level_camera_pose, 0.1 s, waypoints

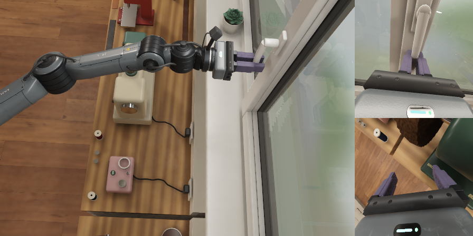R -318 1312 -39, 26 84 47, 70 18 -69, 94. L 262 714 461, 100 -1 -6, -7 -5 -100, 16. Camera 1437, 5 92 38, 100 -6 0
R421828240526584547570518431094 L566679365600499494493495400016

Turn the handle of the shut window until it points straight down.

R421828241526584548570518431094 L566679371600500497497498400000
